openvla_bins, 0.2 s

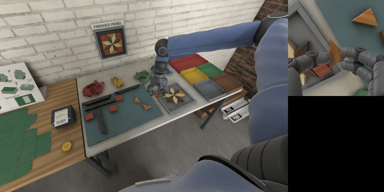R 99 -9 890, 0 66 75, -99 -12 10, 18, tips 0 -21 159, 15 18 160, -15 20 160. Camera 1532, 0 -67 -74

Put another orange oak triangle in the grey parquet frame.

168 132 123 127 166 170 5 128 128 128 128 128 128 128 128 127
